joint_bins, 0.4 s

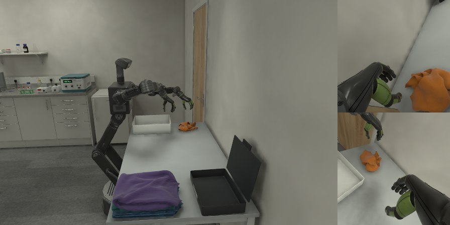R joints 119 40 -112 122 80 -65 73, 430 -98 274, -14 -1 -99, 97 22 -14, 48, tips 15 15 125, 21 78 126, 4 78 125, -12 79 122, -27 81 109. L joints 67 41 -62 80 66 -54 -2, 644 202 196, 18 0 -98, -82 56 -15, 44, tips 15 -17 124, 21 -76 125, 4 -76 125, -13 -77 122, -27 -79 109. Torso joints 466. Base. Camera 354 -2020 852, 4 95 -30, 100 -5 -2

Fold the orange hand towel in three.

128 128 128 128 128 128 128 128 128 128 128 128 128 128 128 128 128 128 128 128 128 128 128 114 102 130 72 154 164 49 117 128 128 128 128 128 128 128 128 128 128 128 128 128 128 128 128 128 128 128
